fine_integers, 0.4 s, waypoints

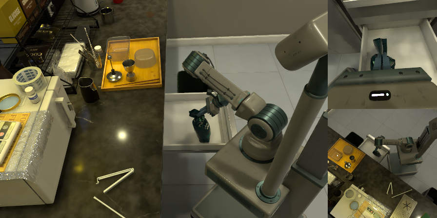R 478 -100 645, 52 54 -66, 71 -70 -1, 3. Camera -188 703 1830, 52 -43 -74, -69 -72 -6
47777,-9962,64465,-24040,-10037,-10745,304

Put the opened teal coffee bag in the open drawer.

56848,-963,54155,-24070,-9964,-10881,515
